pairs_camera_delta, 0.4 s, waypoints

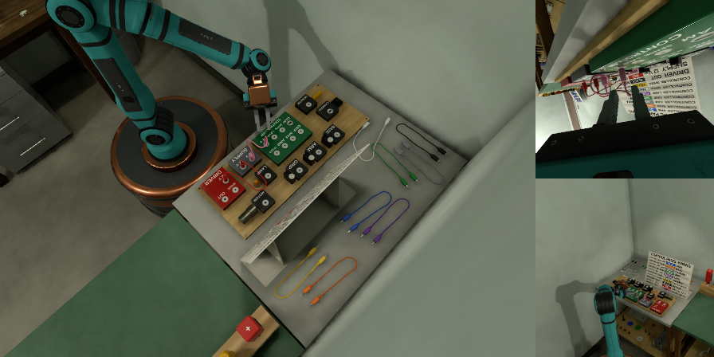R -13 -173 1133, 13 99 -7, 99 -13 -2, 24. Camera 1019, -7 -43 -90

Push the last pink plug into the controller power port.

position x=+0 y=-3 z=-1 rotation rx=+0.0 ry=+0.0 rz=+0.1
